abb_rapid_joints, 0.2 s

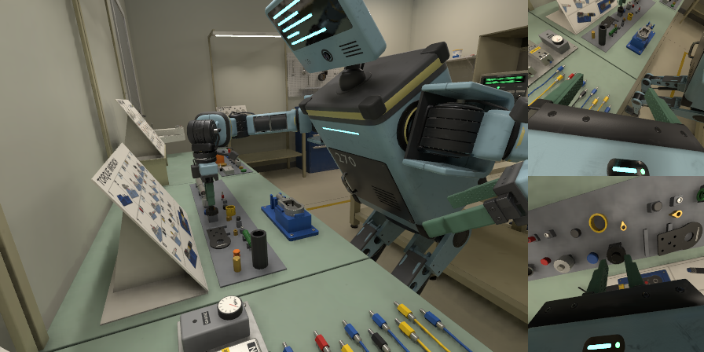R joints 118 32 -84 95 -93 94 -117, 542 -143 71, 0 0 -100, 0 100 0, 30. L joints 135 127 -88 128 140 -78 -64, 274 405 195, 34 -75 -58, -91 -41 0, 110. Torso joints 329. Base. Camera 631 651 368, -31 -91 -28, -94 34 -6
T_ROB_R: MoveAbsJ [118.2,31.8,-84.0,95.1,-93.3,94.1,-117.0], vmax, fine, tool0;
T_ROB_R: g_MoveTo 29.7;
T_ROB_L: MoveAbsJ [134.7,126.8,-88.2,127.9,140.4,-78.3,-63.9], vmax, fine, tool0;
T_ROB_L: g_MoveTo 110.0;
Set_torso [329.0];
Set_base [0.0,0.0,0.0];

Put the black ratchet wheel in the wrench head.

T_ROB_R: MoveAbsJ [117.3,31.9,-84.4,95.1,-94.2,93.3,-117.0], vmax, fine, tool0;
T_ROB_R: g_MoveTo 26.7;
